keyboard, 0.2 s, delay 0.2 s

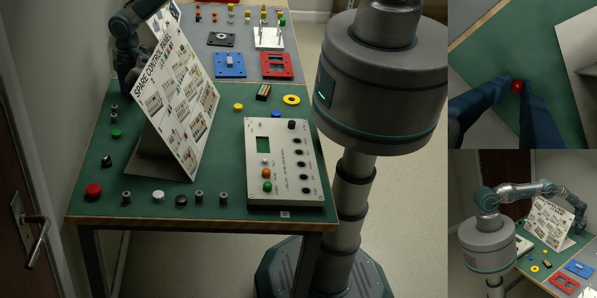R -262 896 1333, 0 100 0, 64 0 -77, 21. Base. Camera 911, 3 64 77, 100 -4 0

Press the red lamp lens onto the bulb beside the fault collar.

> r27 e3 x21
